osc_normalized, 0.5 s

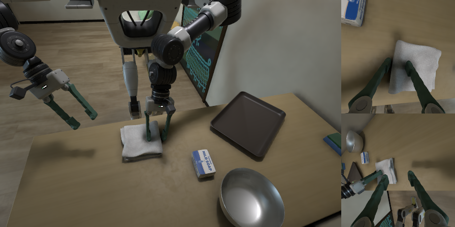R 631 -298 998, 40 44 -80, -4 -87 -50, 60. L 678 -61 883, 36 -17 -92, -8 -99 15, 45. Camera 1045 -147 1429, -64 24 -73, 28 96 7

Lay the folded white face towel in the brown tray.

[0.000, 0.000, 0.000, 0.000, 0.000, 0.000, 0.04, -0.006, -0.040, 0.001, 0.005, -0.001, 0.000, 0.55]
